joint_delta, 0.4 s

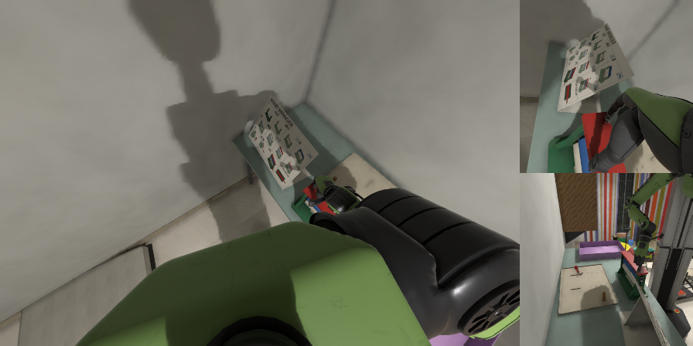R joints -40 37 124 -55 52, 276 -318 214, -4 0 -100, 93 -36 -3, 56, tips 15 -1 125, 15 96 125, 6 44 74, -10 40 66. Torso joints 936. Base. Camera 109 -18 909, 42 -13 -90, -29 -96 0

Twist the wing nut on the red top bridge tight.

R481529497516529501t500500500i498500500m500500500r500500500 B500500500
